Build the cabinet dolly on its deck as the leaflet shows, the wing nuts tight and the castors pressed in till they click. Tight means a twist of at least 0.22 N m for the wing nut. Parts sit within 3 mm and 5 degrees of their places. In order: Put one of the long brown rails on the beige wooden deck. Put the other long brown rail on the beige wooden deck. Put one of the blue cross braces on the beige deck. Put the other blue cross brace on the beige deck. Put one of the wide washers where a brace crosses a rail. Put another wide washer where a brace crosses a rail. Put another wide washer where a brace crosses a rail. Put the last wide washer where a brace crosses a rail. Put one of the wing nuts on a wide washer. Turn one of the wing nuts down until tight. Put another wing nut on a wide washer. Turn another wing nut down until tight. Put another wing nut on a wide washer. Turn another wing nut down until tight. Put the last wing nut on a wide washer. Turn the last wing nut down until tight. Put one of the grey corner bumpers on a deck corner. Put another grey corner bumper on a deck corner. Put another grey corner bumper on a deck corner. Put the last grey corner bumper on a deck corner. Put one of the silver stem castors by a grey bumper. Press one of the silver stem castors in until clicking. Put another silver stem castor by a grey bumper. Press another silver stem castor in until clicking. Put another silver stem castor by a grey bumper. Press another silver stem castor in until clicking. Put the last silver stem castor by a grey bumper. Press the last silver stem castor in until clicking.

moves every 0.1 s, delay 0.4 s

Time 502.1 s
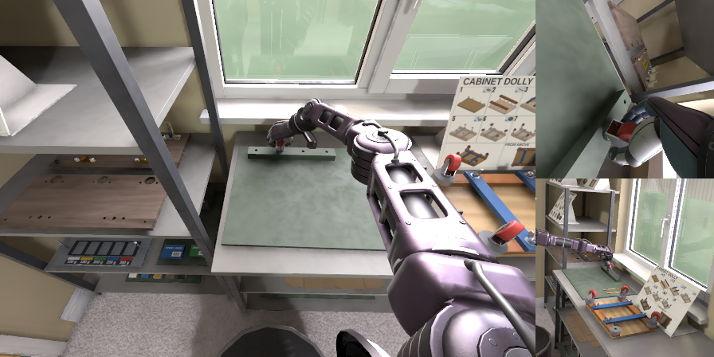C549 R510626401503591542400501505030t512517604i517560606m503559606r489560602l477562592e548568322 E485549

Rt501515496i500490497m500493499l500495500
Rt502524492i500484496m501490498
Rt503526490i499484494r501496499
Rt502526491i499483495m501490497l500498500
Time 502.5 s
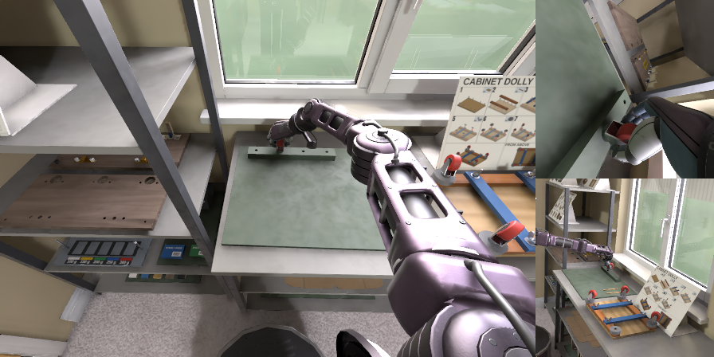C549 R510625401503591542400501505026t513520605i517558606m503558605r489554602l477556592e548568322 E485549

Ri499483494r501496498
hold
Rt502526490r500497499
hold
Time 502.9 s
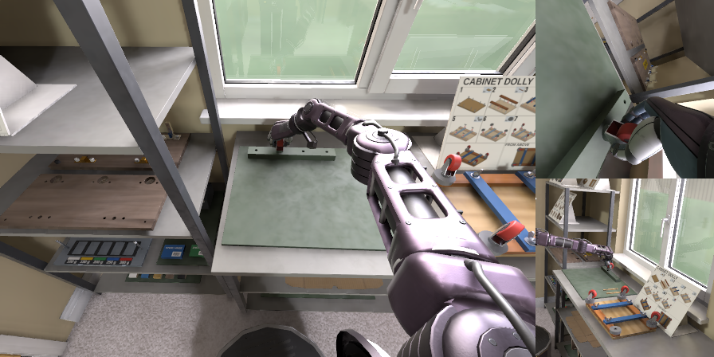C549 R510626401503591542400501505022t513521604i517557606m504556606r489552602l477552592e548568322 E485549

R500494499
R499488499
R499484499
R500482498
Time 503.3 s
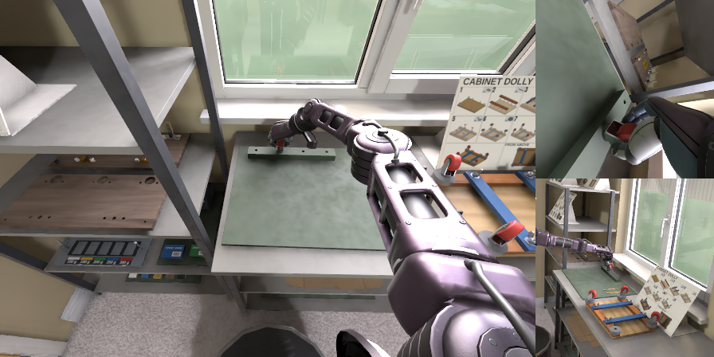C549 R510625401503591542400501505022t513521604i517556605m504555606r490551602l477550592e548568322 E485549

R502476497501502500500
R506469495500505500500e523475496
R516465489500512499500e535464493
R524465483500518499500e541460488
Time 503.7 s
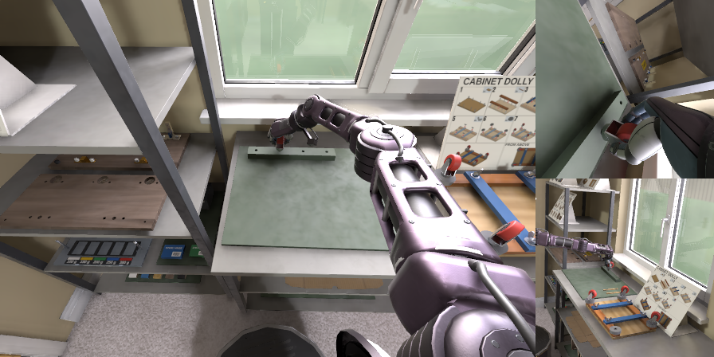C549 R510621401503591542400501505022t514521604i517556606m504555606r490551602l477550592e550564322 E485549

R529466480500521500500t500526490m500491496e540456482
R529468479500522501500e533460481
R525471481500520501500e529473481
R521476484499517500500e523486484
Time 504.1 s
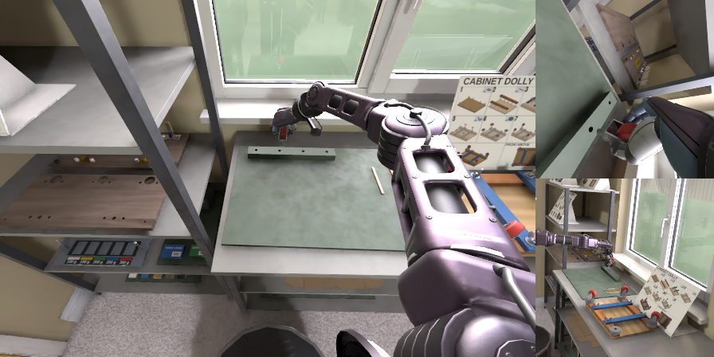C549 R514609398509591541401502517022t514521604i517556606m504555606r490551602l477550592e564551319 E485549

R515482489499513500500e516494489
R510487493500509500500e511497492
R505493496500505500500
R501496498
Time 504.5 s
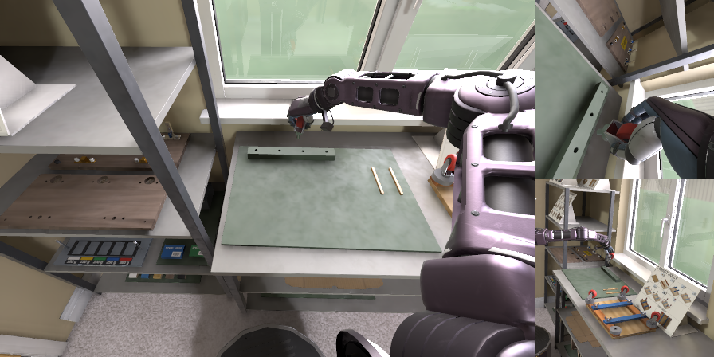C549 R526597390520590538410501544022t514521604i517556605m503555605r490551602l477550592e576539311 E485549

hold
hold
hold
hold
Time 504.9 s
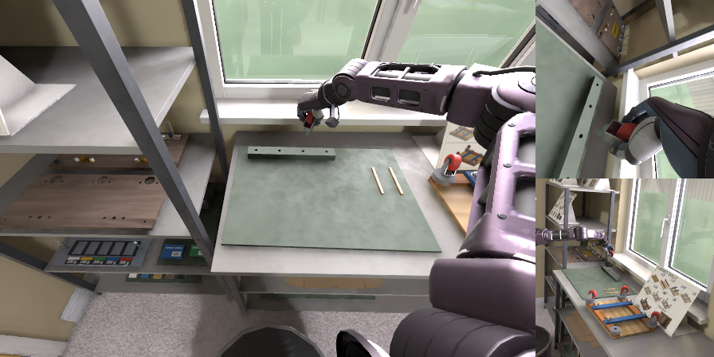C549 R530592388524591535416501554022t513521604i517556605m503555605r490551602l477550592e579538309 E485549

R498499498
hold
R499499498t499526491i500484495
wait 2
B500498497
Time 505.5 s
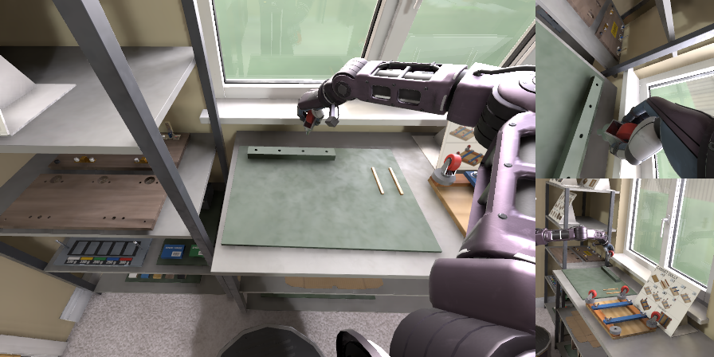C549 R530592388524591535416501554022t513521604i517556605m503555605r490551602l477550592e579538309 E485549

B501492490
B502483478
B503474466
B504465454
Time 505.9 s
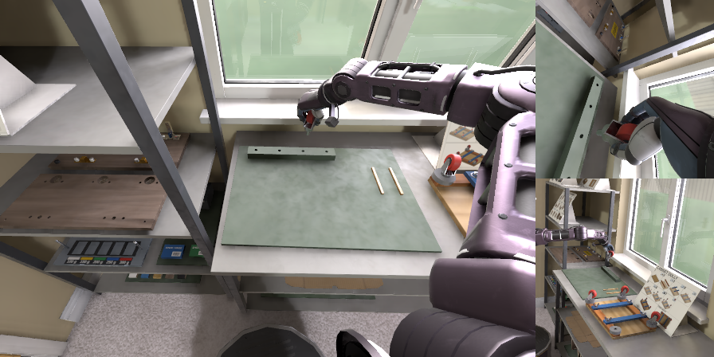C549 R530592388524591535416501554022t512520604i518556606m503555605r490551602l477550592e579538309 E485549

B504458445
B504451437
B504445429
B504442423
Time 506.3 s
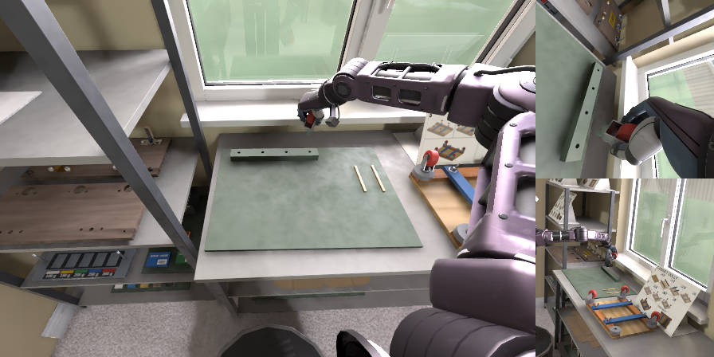C549 R531592388524591535416501554022t512520604i518555606m503555605r490551602l477550592e580538309 E485549

B504440420
B504437418
B504438419
B504439420
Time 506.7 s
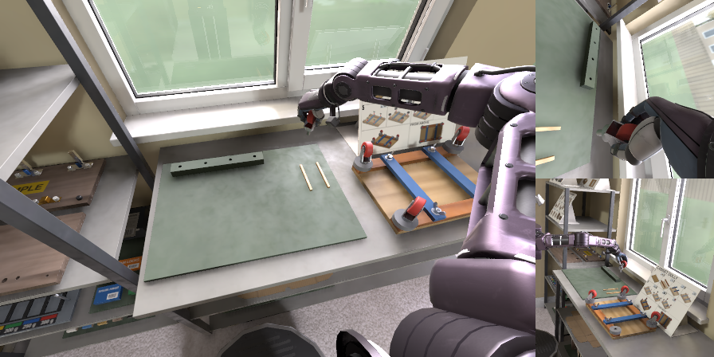C549 R530593387524591535416501554022t512520604i518555605m503555605r490551602l477550592e579538309 E485549

B504442424
B504446429
B504451436
Rt501527490i499485495m501490496l501500500 B503458445
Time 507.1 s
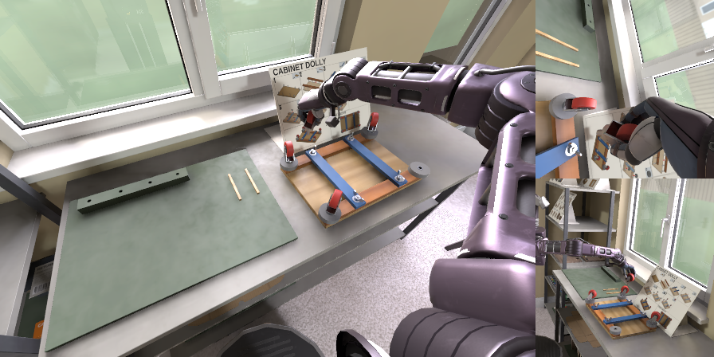C549 R530593387523591535416501554022t512520604i518555605m503555605r490551602l477550592e579538308 E485549

B503466455
B502475467
B502484478
B501493490
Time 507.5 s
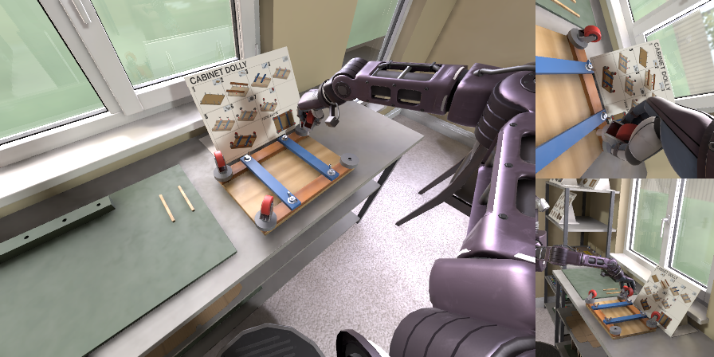C549 R530592387523591535416501554022t512520604i518555605m503555605r490551602l477551592e578538309 E485549

hold
hold
hold
hold
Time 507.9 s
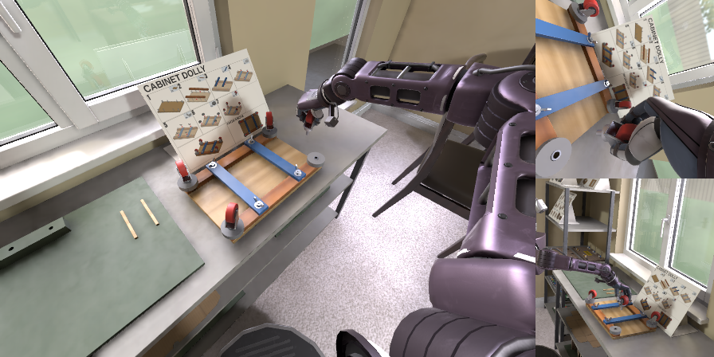C549 R529592388523591535416501554022t512520604i518555605m504555605r490551602l478551592e578538309 E485549

R507510498500504500500
R513521496500508500500
R520530495501512500500e512518495
R522532495501513501500
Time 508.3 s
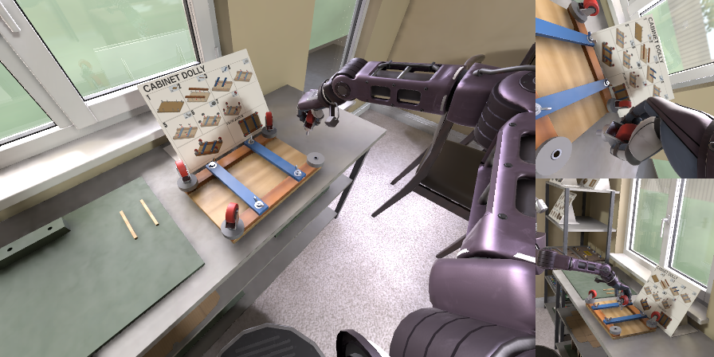C549 R530592388524591535416501554022t512520604i518555605m504555605r490551602l478551592e579538309 E485549

R519528495501512501500
R512519496500508500500
R506509497500504500500t502527491m500490496l499499500
hold
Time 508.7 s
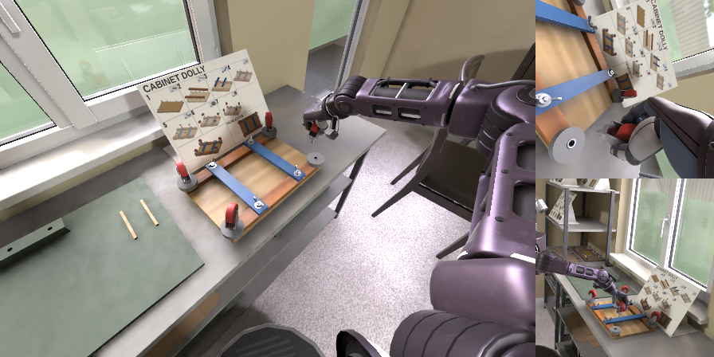C549 R538604386528591532425500566022t512520604i518555605m504555605r490551602l478551592e582544308 E485549

hold
hold
hold
hold
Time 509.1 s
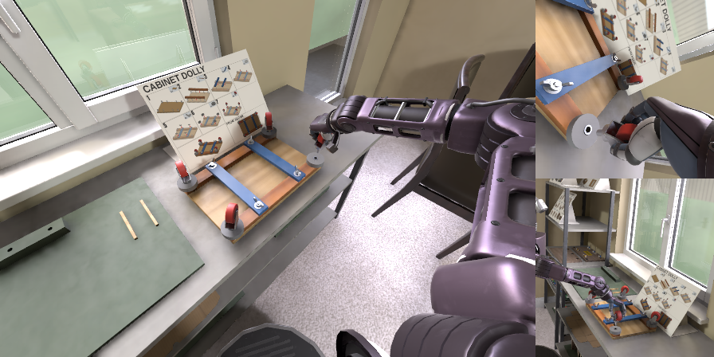C549 R541609385530591529430500571022t513520604i518555605m504555605r490551602l477550592e584547307 E485549

hold
R496504498
R494509498
R495510498501500499500
R497508498
R499505498
R499501499500500500500
